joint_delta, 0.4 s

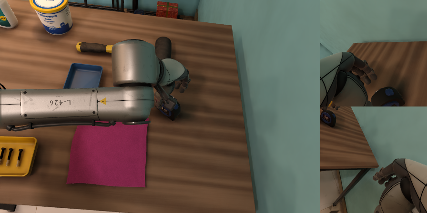R joints 9 -6 -56 125 -29 -111 43, 411 25 941, 0 0 -100, 100 0 0, 104, tips 9 -10 133, 25 112 135, 7 113 135, -11 113 131. L joints 35 50 -41 90 35 -60 51, 727 365 892, 1 -6 -100, -99 -12 0, 66, tips 12 -9 134, 25 -91 136, 6 -92 135, -11 -92 131. Torso joints 795. Camera 459 176 1414, 38 30 -87, 75 -66 9

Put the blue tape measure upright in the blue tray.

L486478493466478532497499t500500500i500500500m500500500
